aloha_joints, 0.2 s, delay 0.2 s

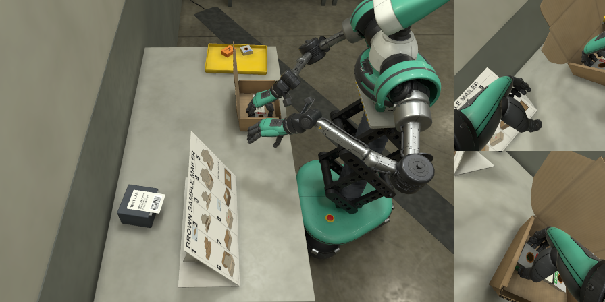R joints 48 16 -62 104 14 -93 63, 482 23 42, 0 0 -100, 100 -1 0, 48, tips 16 12 125, 21 76 126, 4 75 125, -12 74 122, -28 69 109. L joints 35 79 -28 124 66 -53 24, 489 262 175, 18 -7 -98, -92 34 -19, 69, tips 14 -5 124, 21 -89 125, 4 -89 125, -12 -90 122, -28 -91 108. Torso joints 292. Base. Camera 618 1160 1208, 0 -63 -77, -100 0 0
[0.610, 1.373, -0.489, 2.160, 1.152, -0.922, 0.413, 0.72, 0.014, -0.005, 0.124, 0.021, -0.089, 0.125, 0.004, -0.089, 0.125, -0.012, -0.090, 0.122, -0.028, -0.091, 0.108, 0.841, 0.287, -1.074, 1.808, 0.236, -1.617, 1.099, 0.50, 0.016, 0.012, 0.125, 0.021, 0.076, 0.126, 0.004, 0.075, 0.125, -0.012, 0.074, 0.122, -0.028, 0.069, 0.109, 0.292, 0.000, 0.000, 0.000]

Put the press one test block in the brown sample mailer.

[0.610, 1.374, -0.489, 2.160, 1.152, -0.921, 0.413, 0.73, 0.015, -0.005, 0.124, 0.021, -0.089, 0.125, 0.004, -0.090, 0.125, -0.012, -0.090, 0.122, -0.028, -0.091, 0.109, 0.862, 0.278, -1.055, 1.824, 0.254, -1.655, 1.087, 0.66, 0.015, 0.005, 0.125, 0.021, 0.085, 0.126, 0.004, 0.086, 0.125, -0.012, 0.085, 0.122, -0.028, 0.086, 0.109, 0.292, 0.000, 0.000, 0.000]
